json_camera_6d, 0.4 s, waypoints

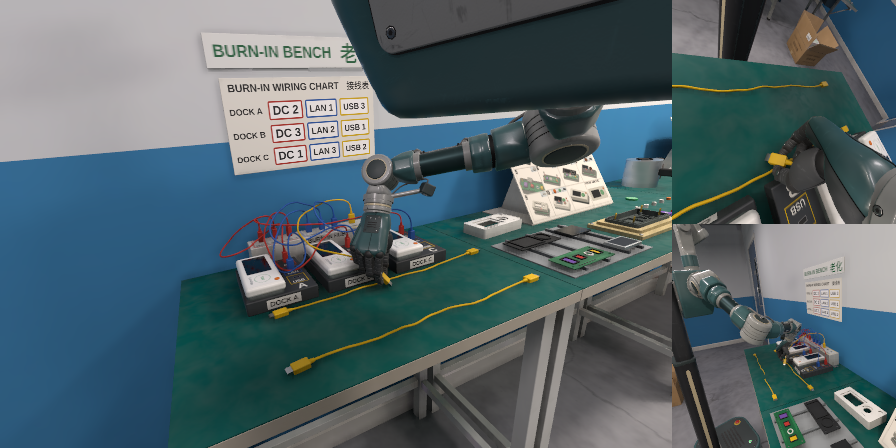R 99 113 677, 15 88 45, -40 47 -79, 4, tips 15 32 124, 16 60 125, 7 44 71, -10 40 63, -21 39 57. Base. Camera 345, -7 -95 -31
{"arm": {"position": [0.099, 0.113, 0.677], "rotation": [0.904, 0.062, -0.423, -0.400, 0.472, -0.785], "gripper": 0.004, "thumb": [0.015, 0.032, 0.124], "index": [0.016, 0.060, 0.125], "middle": [0.007, 0.044, 0.071], "ring": [-0.010, 0.040, 0.063], "little": [-0.021, 0.039, 0.057]}, "base": [0.000, 0.000, 0.000]}

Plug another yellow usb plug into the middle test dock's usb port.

{"arm": {"position": [0.099, 0.113, 0.677], "rotation": [0.904, 0.062, -0.424, -0.400, 0.472, -0.785], "gripper": 0.000, "thumb": [0.016, 0.045, 0.120], "index": [0.018, 0.047, 0.121], "middle": [0.007, 0.044, 0.066], "ring": [-0.010, 0.040, 0.059], "little": [-0.021, 0.040, 0.053]}, "base": [0.000, 0.000, 0.000]}
